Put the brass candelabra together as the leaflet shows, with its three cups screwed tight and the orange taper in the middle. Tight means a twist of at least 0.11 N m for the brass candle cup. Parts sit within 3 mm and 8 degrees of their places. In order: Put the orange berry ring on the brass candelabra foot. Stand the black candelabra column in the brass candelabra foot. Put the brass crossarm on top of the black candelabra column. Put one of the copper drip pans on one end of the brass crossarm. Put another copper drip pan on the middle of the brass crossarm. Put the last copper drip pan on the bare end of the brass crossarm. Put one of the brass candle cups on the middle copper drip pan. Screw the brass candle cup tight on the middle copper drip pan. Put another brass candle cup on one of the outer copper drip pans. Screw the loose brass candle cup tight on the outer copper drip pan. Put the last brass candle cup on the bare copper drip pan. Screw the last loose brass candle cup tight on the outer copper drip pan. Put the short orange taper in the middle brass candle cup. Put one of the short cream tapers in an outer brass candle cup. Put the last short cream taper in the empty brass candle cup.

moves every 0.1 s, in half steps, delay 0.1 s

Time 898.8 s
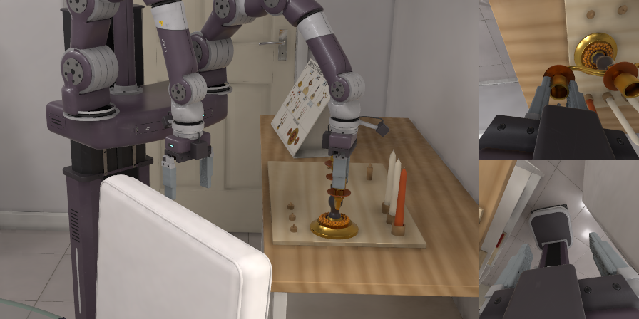C518 R476636613499600500430500428094e452515627 L564638635500600500532500595029e529533671

hold
L497498501500500500515
hold
hold
hold
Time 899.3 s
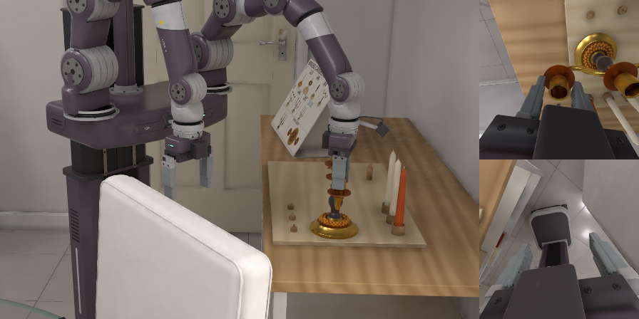C518 R476636613499600500430500428094e452515627 L564638635500600500532500595044e529533671

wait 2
L499484502
L501472503500496500500
L514468509500472500500
L530472517501446503500
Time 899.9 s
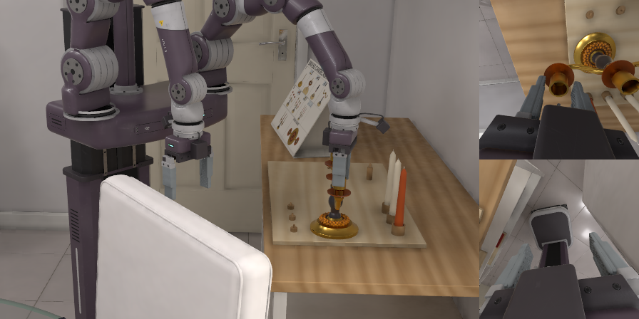C518 R476636613499600501430500428094e452515627 L564636635500600500531500595044e528531671

L540476524500428504500
L542480526500420506500
L542482524500416506500
L540484524498414506496
